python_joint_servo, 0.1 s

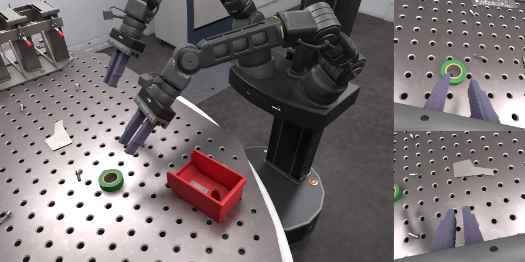R joints 0 22 12 85 141 -45 25, 691 -200 1095, 59 0 -81, 0 -100 0, 14. L joints -13 48 11 64 133 -38 28, 783 16 1047, 67 -14 -73, -21 -98 0, 32. Torso joints 536. Camera 1053 567 1600, -51 -56 -65, -73 68 0
right.servo_j([0.005, 0.389, 0.215, 1.477, 2.456, -0.783, 0.430])
right.gripper.move(0.014)
left.servo_j([-0.224, 0.833, 0.201, 1.110, 2.322, -0.662, 0.484])
left.gripper.move(0.032)
torso.move(0.536)

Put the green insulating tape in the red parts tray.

right.servo_j([0.005, 0.389, 0.216, 1.477, 2.456, -0.783, 0.430])
left.servo_j([-0.231, 0.856, 0.205, 1.090, 2.315, -0.651, 0.485])
